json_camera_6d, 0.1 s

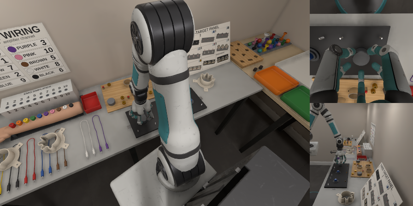R -71 76 881, 0 60 80, -87 -39 29, 59, tips 0 -37 146, 36 -12 146, 22 30 146, -23 30 146, -36 -12 146. Base. Head -37 54. Camera 816, 0 -59 -80
{"arm": {"position": [-0.071, 0.076, 0.881], "rotation": [-0.484, 0.703, -0.521, -0.875, -0.389, 0.289], "gripper": 0.059, "thumb": [0.000, -0.037, 0.146], "index": [0.036, -0.012, 0.146], "middle": [0.022, 0.030, 0.146], "ring": [-0.023, 0.030, 0.146], "little": [-0.036, -0.012, 0.146]}, "base": [0.000, 0.000, 0.000], "head": [-0.643, 0.935]}

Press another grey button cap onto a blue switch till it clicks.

{"arm": {"position": [-0.098, 0.047, 0.872], "rotation": [-0.484, 0.702, -0.523, -0.875, -0.389, 0.289], "gripper": 0.059, "thumb": [0.000, -0.037, 0.146], "index": [0.036, -0.012, 0.146], "middle": [0.022, 0.030, 0.146], "ring": [-0.023, 0.030, 0.146], "little": [-0.036, -0.011, 0.146]}, "base": [0.000, 0.000, 0.000], "head": [-0.640, 0.933]}
